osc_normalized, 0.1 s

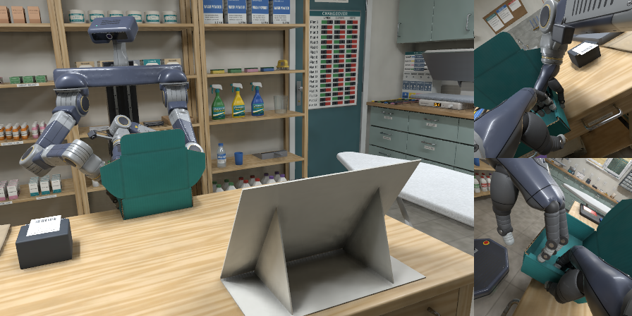R 485 -99 890, -20 0 -98, -4 100 0, 4, tips 15 36 124, 20 54 125, 4 54 126, -12 55 121, -28 53 109. L 411 -95 940, 20 -15 -97, -98 -4 -20, 50, tips 15 -14 124, 21 -79 125, 4 -79 125, -12 -80 121, -27 -82 109. Base. Camera 1774 -190 1347, -90 36 -25, 38 92 -3

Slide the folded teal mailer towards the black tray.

[0.000, 0.000, 0.000, 0.000, 0.000, 0.000, 1.00, 0.000, 0.000, 0.000, 0.000, 0.000, 0.000, 0.000, 0.000, 0.000, 0.000, 0.000, 0.000, 0.000, 0.000, 0.000, -0.003, 0.002, 0.034, 0.000, 0.000, 0.000, -0.05, 0.000, 0.000, 0.000, 0.000, 0.000, 0.000, 0.000, 0.000, 0.000, 0.000, 0.000, 0.000, 0.000, 0.000, 0.000, 0.000, 0.000, 0.000]
